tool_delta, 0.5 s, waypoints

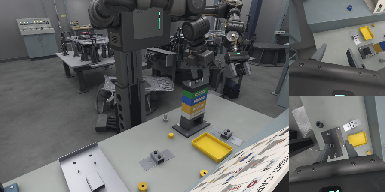R 231 262 686, 24 96 15, 52 0 -86, 50. L 498 310 854, 9 70 -71, -99 0 -13, 66. Base. Camera 528, -1 45 89, 100 2 0

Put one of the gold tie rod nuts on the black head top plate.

R476572500485511544500 L500500500500500500500 B500500500
